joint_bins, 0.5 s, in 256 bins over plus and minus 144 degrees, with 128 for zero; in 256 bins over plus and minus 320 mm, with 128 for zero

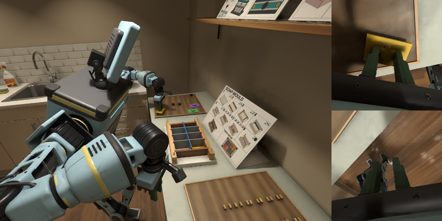R joints 153 69 -112 115 -73 96 58, 420 -360 200, 0 0 -100, -24 -97 0, 22. L joints 120 105 -101 137 84 -86 22, 281 441 46, 1 0 -100, -19 -98 0, 26. Torso joints 415. Base. Camera 519 -677 674, -15 86 -49, 99 15 -4

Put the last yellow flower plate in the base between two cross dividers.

128 128 128 128 128 128 128 51 135 113 134 129 139 120 131 0 128 128 128 128
